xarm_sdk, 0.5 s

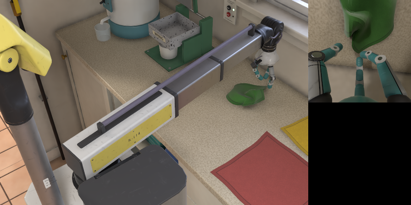R 172 -844 964, 0 0 -100, 93 -36 0, 34, tips 0 -54 147, 9 5 147, -9 5 147. Camera -737 270 2114, 63 -39 -67, -57 -82 -6
arm.set_servo_cartesian([172.5, -843.5, 963.8, 179.8, 0.1, 68.9])
arm.set_gripper_position(202)
arm.move_thumb(0.0, -54.4, 146.8)
arm.move_index(8.7, 4.9, 146.9)
arm.move_middle(-9.0, 5.0, 146.7)

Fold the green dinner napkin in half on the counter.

arm.set_servo_cartesian([172.5, -842.7, 933.6, 179.8, 0.1, 68.9])
arm.set_gripper_position(198)
arm.move_thumb(0.0, -54.6, 146.8)
arm.move_index(9.4, 5.2, 147.0)
arm.move_middle(-9.1, 5.6, 147.0)
